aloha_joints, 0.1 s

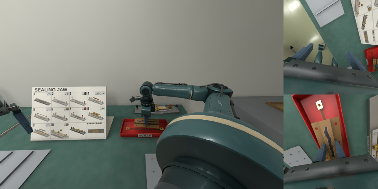R joints -52 87 50 119 88 -91 -6, 332 -424 908, -2 -1 -100, 54 -84 0, 28. L joints 113 17 -92 79 -69 98 -117, 479 43 1087, 0 0 -100, 0 -100 0, 110. Torso joints 354. Base. Head -51 28. Camera 87 -71 1310, 55 -69 -47, -78 -63 0
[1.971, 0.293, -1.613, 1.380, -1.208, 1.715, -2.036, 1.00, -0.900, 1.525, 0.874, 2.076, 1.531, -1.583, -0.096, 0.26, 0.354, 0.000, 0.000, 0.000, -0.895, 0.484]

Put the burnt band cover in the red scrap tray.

[1.970, 0.293, -1.612, 1.380, -1.207, 1.715, -2.036, 1.00, -0.916, 1.562, 0.840, 2.062, 1.529, -1.514, -0.175, 0.20, 0.354, 0.000, 0.000, 0.000, -0.894, 0.484]
